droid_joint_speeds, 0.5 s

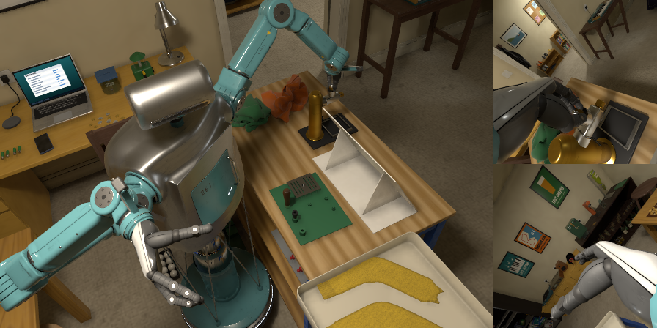R joints 32 103 23 137 -115 76 -12, 409 -357 641, 93 37 0, 35 -89 -29, 96, tips 15 -12 123, 21 106 124, 4 106 125. L joints -9 135 -40 102 -81 55 -53, 246 671 250, 0 0 -100, 53 -85 0, 10, tips 20 -36 123, 24 -59 124, 6 -62 125. Torso joints 373. Base. Camera 695 -556 1223, -42 54 -73, 85 51 -11

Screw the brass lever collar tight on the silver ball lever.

[0.00, 0.00, 0.00, 0.00, 0.00, 0.00, 0.00, 0.00, 0.000, 0.000, 0.000, 0.000, 0.000, 0.000, 0.000, 0.000, 0.000, -0.01, 0.00, 0.02, -0.01, 0.02, 0.02, 0.02, 0.81, 0.007, 0.036, 0.009, 0.003, -0.021, 0.004, 0.000, -0.024, 0.005, 0.000, 0.000, 0.000, 0.000]
